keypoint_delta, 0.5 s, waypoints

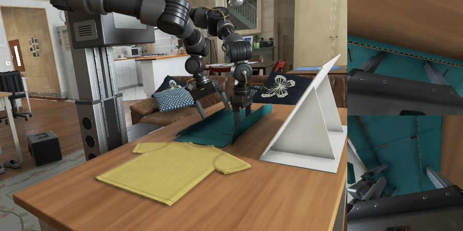R 149 273 1087, 32 92 -22, -76 38 52, 110. L 259 324 1065, 1 100 -1, -57 0 -82, 110. Base. Camera 338, -2 24 97, 100 8 0

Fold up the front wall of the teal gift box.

R506513495502497498503499498 L496517504492500500499500506 B500500500
